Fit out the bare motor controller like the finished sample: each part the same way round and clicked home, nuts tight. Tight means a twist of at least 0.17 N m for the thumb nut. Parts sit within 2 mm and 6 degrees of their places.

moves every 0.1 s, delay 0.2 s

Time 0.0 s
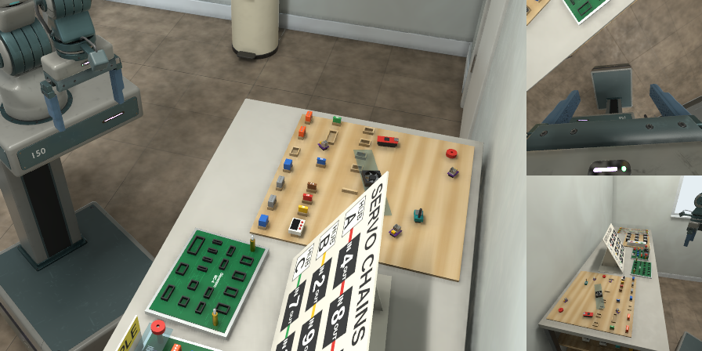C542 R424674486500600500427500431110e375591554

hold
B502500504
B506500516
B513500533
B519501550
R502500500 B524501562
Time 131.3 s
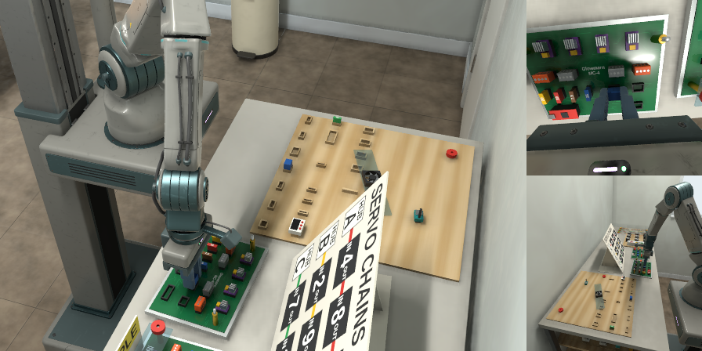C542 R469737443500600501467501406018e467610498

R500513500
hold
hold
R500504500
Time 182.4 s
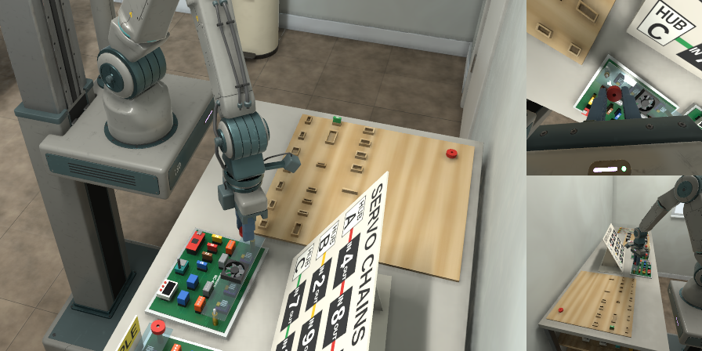C542 R491724458500600501544501410022e466602513

R482501445500454500500e491516463
R484504450500458500500e490517465
R486507458500464500500
R491508473499476500500
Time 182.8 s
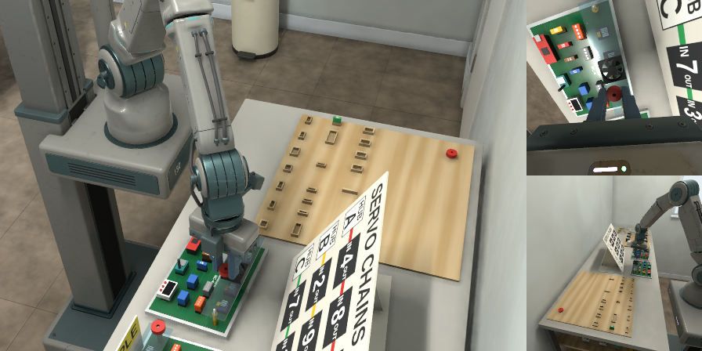C542 R484724435499600501590501457022e462608497

R496507486499488499500
R499504495
R499501499500499500500
hold
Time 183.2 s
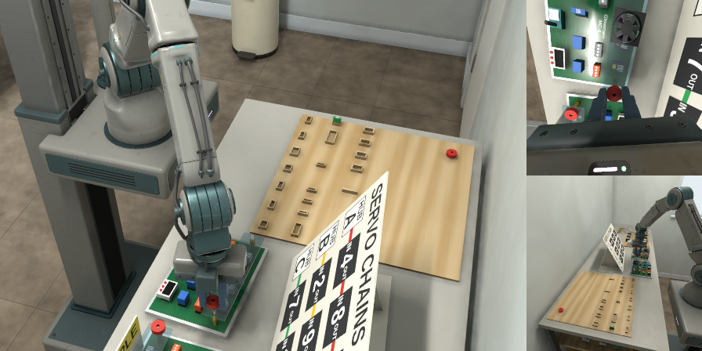C542 R480727422500600501600500492022e458613487

hold
hold
hold
R502500500
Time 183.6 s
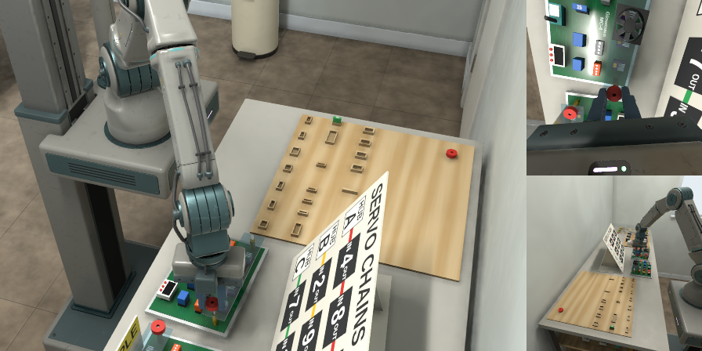C542 R480728422500600501600500493022e458614487

R503501500500499499500
R502502500
R500503500
R500504501
R500504501
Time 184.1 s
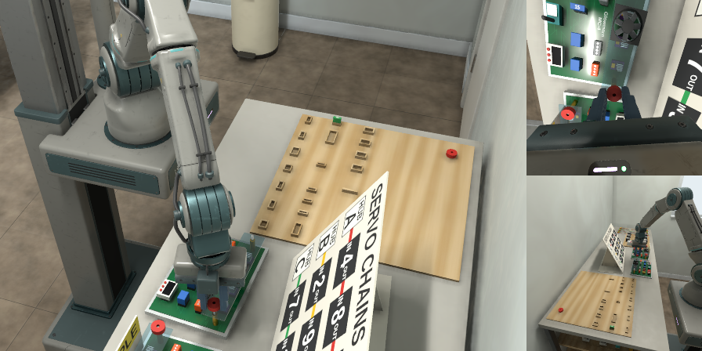C542 R480728422501600501600500494022e458614487

R500505500
R500506500
R500506500
R500504500
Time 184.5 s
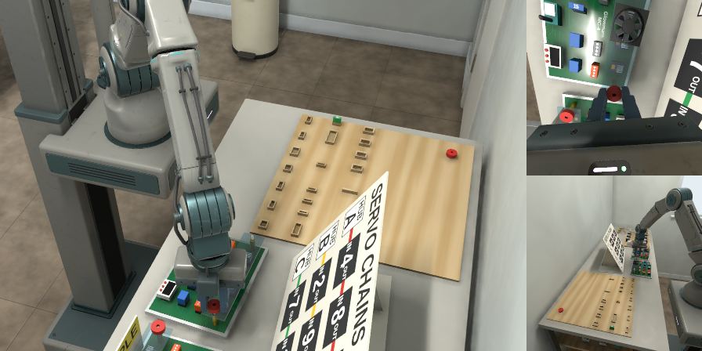C542 R480730422501600501600499494022e459614486

hold
hold
R500502500499525500500
R500502500500550500500
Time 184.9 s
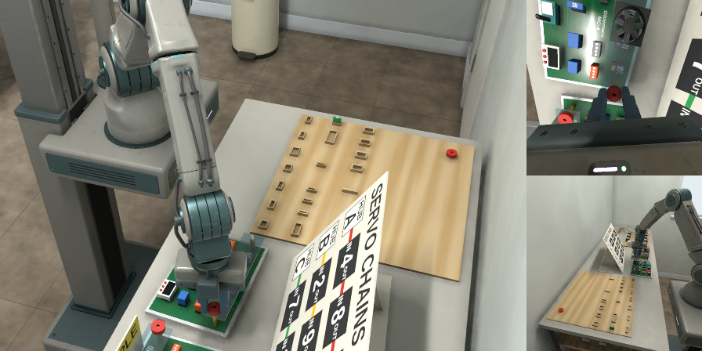C542 R480731422500600501600500494022e459615485

R500502500500562500500
R500502500500563500500e523505508
R500502500500563500500
R500502500500563500500
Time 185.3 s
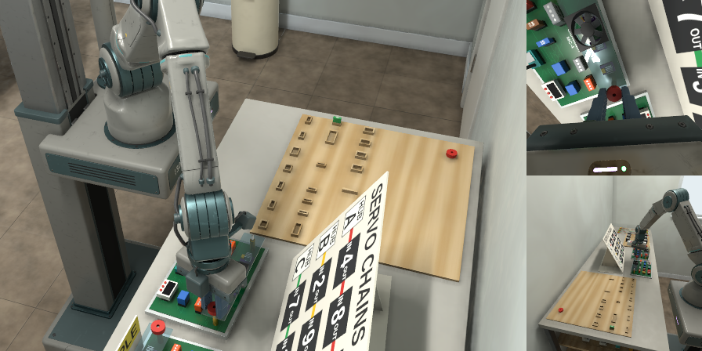C542 R480731422501600500575500434022e463615487

R500502500500563500500
R501502500500563500500
R501502500500563500500e524510507
R501502500500563499500
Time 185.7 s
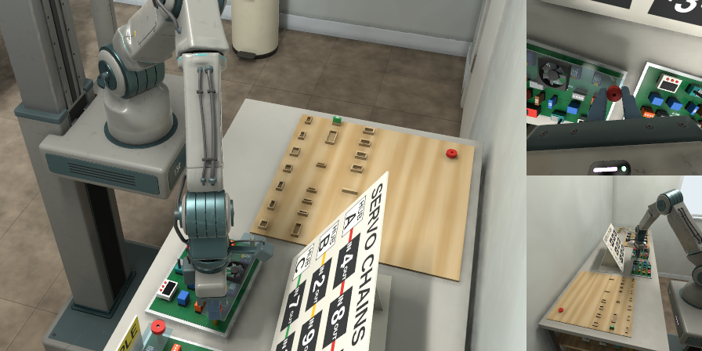C542 R480731422500600500496500400022e472617491

R501502499500563499500
R501502499501563499500
R501501499501563500500e524514507
R501501499500563500500
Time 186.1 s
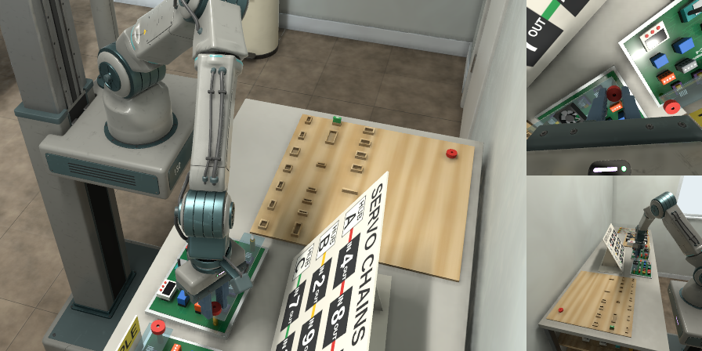C542 R480731422500600500427500432022e480621494

R501501499500563500500
R501501499500563500500
R501501499500563500500e521517507
R501501500499563500500
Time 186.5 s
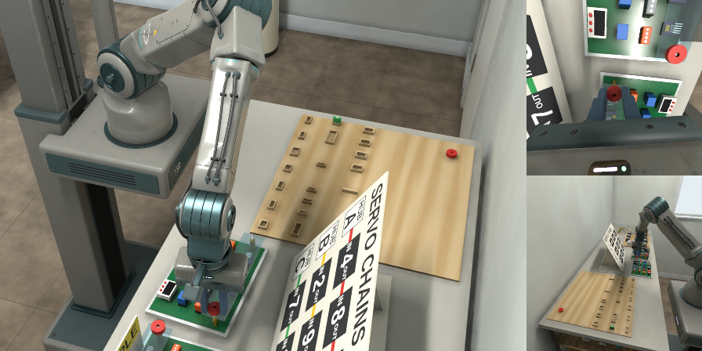C542 R480731422500600501403500525022e489626496

R501501500499563500500
R501501500500563500500e519519505
R501501500500563499500
R501501500500563499500
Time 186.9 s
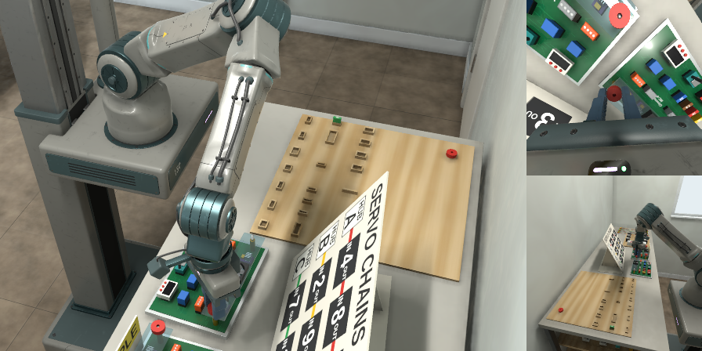C542 R480731422500600500459500591022e497633499

R501501500500564500500e515520504
R501501500500559500500
R501501500500538500500
R501501500500515500500
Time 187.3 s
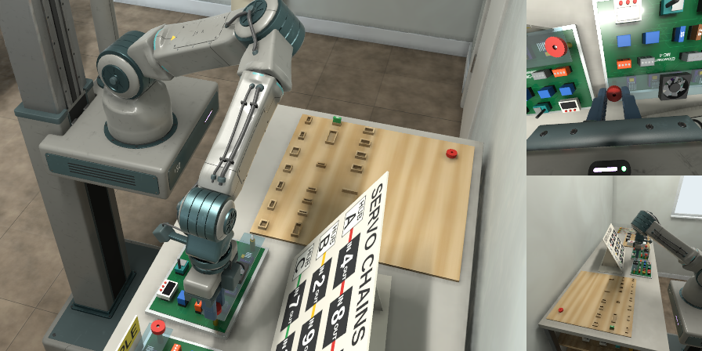C542 R480731422500600500546500589022e503640500

hold
hold
R501501500500500500510
R501501500500500500508
hold
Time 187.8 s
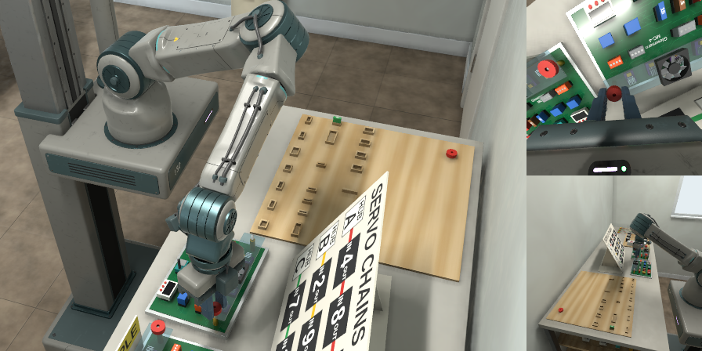C542 R480731422500600500565500576022e505643501

hold
R500499500500496500500
R500499500500476500500e497495500
R500500500500453500500
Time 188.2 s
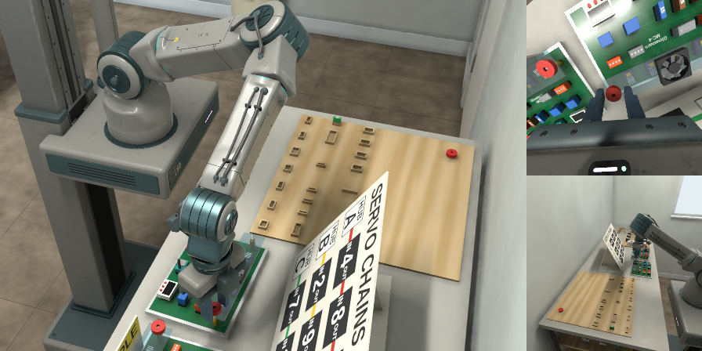C542 R480732422500600500565500576030e505643501

R500500500500440500500
R500499500500438500500e486482496
R500499500500438500500
R500500500500438500500
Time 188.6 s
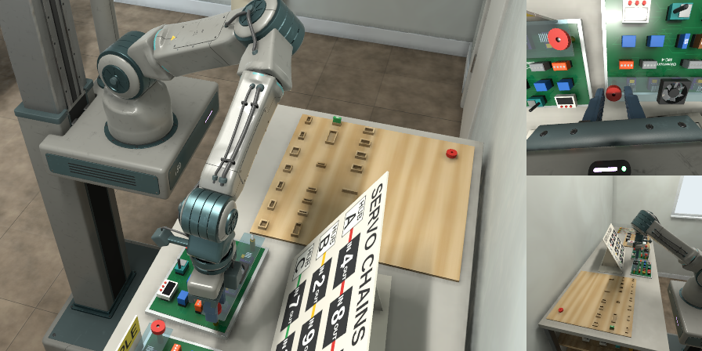C542 R480732422500600500515500599030e502638500

R499500500500437500500e483484495
R499499500500437500500
R500499500500438500500
R500499500500438500500
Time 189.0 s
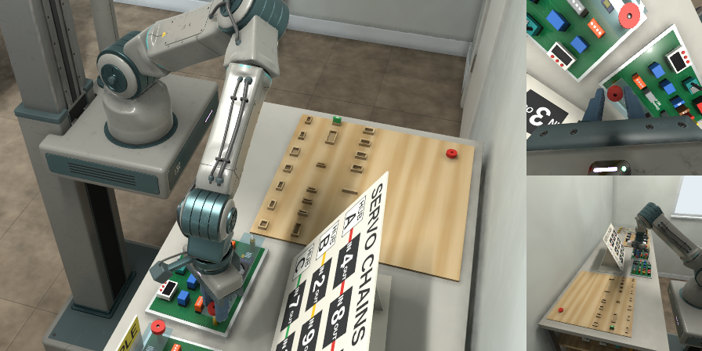C542 R480732422500600500432500574030e495631498

R499500500500438500500e482487494
R500500500500438500500
R500500500500438500500
R500499500499438500500
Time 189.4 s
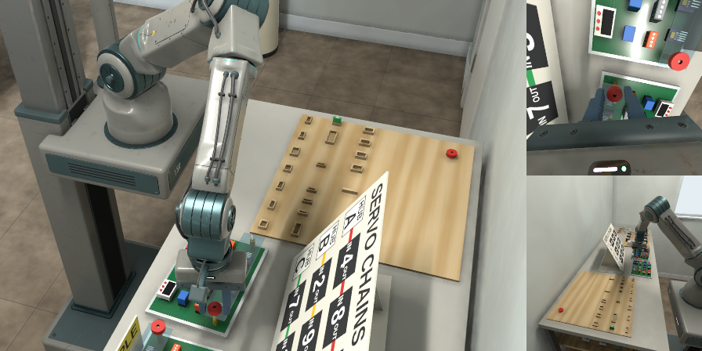C542 R480731422500600500400500493030e487625496

R500499500499438500500
R500500500500437501500e482492494
R500500500500438501500
R500500500500438500500
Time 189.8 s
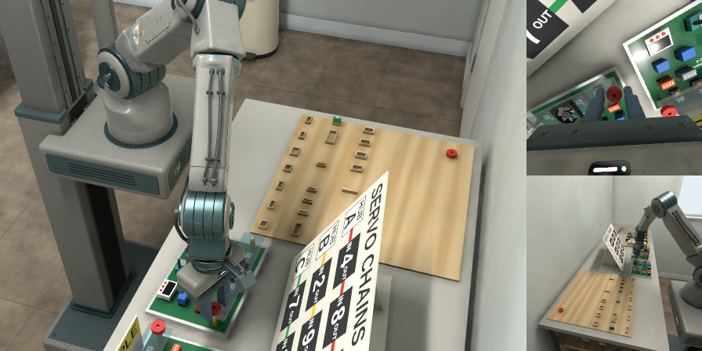C542 R480731422500600500442500418030e478620493

R499499500500438500500
R499500500500438500500e482495493
R500500500500438500500
R500500501500438500500
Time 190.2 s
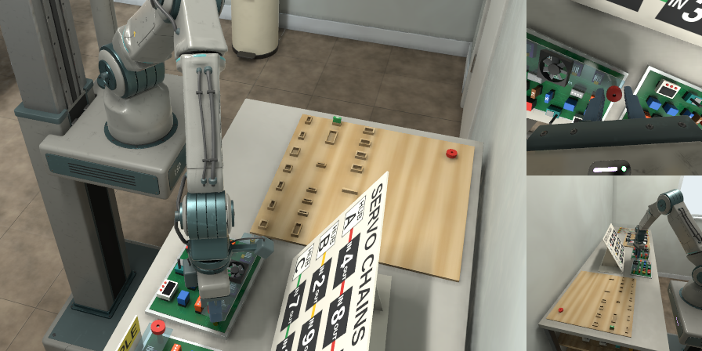C542 R480731422500600500528500404030e470617490

R500499500500438500500
R500499500500442500470
R500500500500462500500
hold
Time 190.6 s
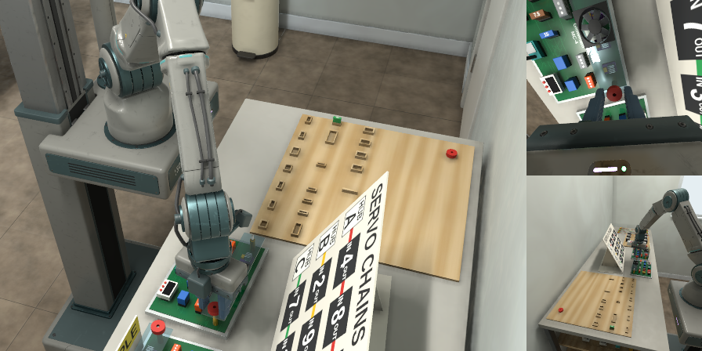C542 R480731422500600500592500461030e462615487

R500500500500498500500
R500500500500504500500
R500500500500525500500e511501504
R500500500500548500500
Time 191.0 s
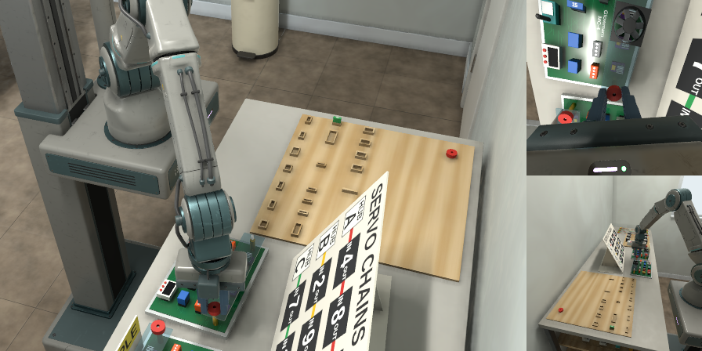C542 R480731422500600500600500494022e459615485

R500500500500560500500
R500500500500562500500
R500500500500562500500
R500500500500562500500e523506509
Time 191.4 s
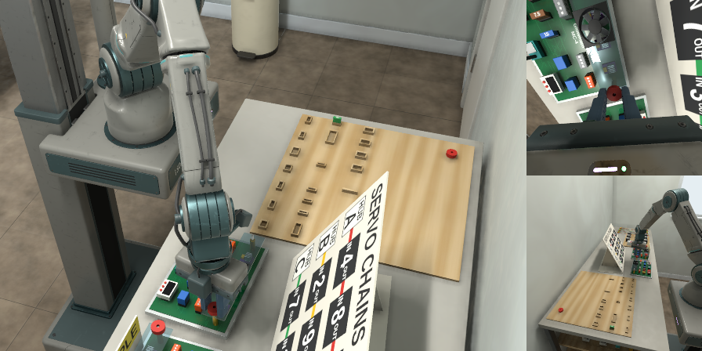C542 R480731422500600501581500442022e464616487

R500500500500562500500
R501500500500563500500
R501500500500563500500
R501500500500562500500
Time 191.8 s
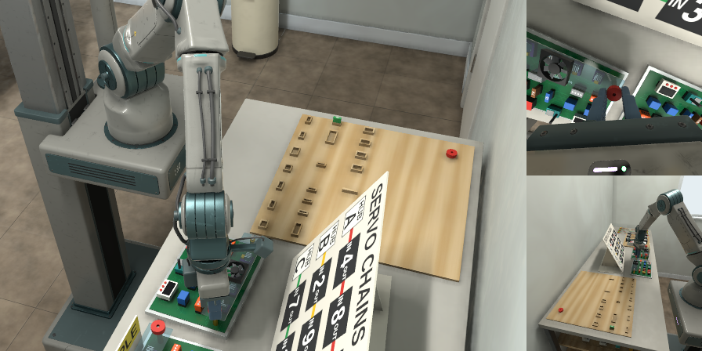C542 R480731422500600501506500400022e473618491

R501500499500562500500e522511507
R501500499500562500500
R501500499500562500500
R500500499500562500500e521513507
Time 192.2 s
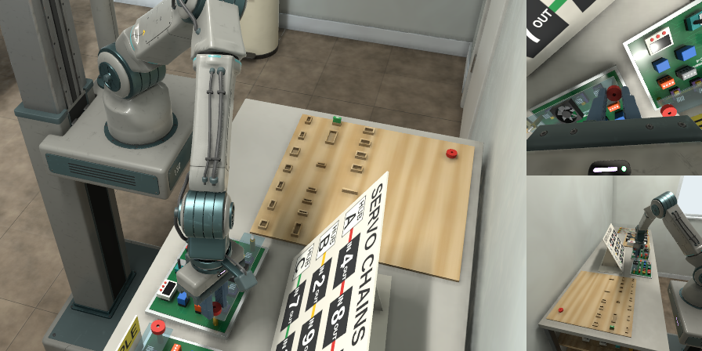C542 R480731422500600500426501433022e481621494

R500500499500562500500
R500500499500562500500
R500500499499562500500e520516507
R500500500499563500500
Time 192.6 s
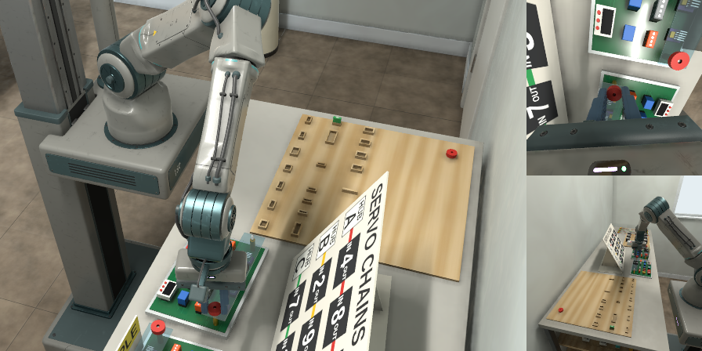C542 R480731422500600501401500515022e490627496

R500500500500563500500
R500500500500562499500e517518504
R500500500500562500500
R500500500500562500500
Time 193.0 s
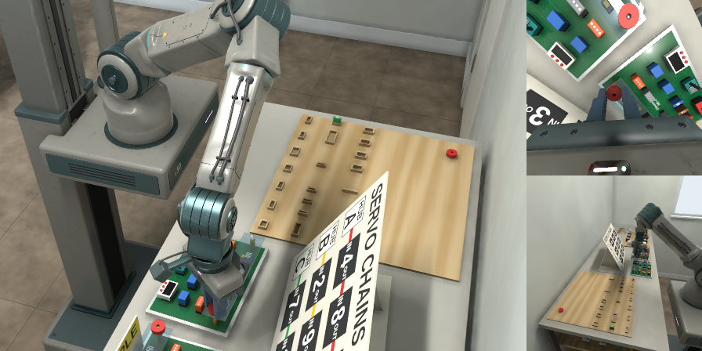C542 R480731422500600500450500587022e497633499

R500500500500562500500e514518504
R500500500500558500500
R500500500500538500500
hold
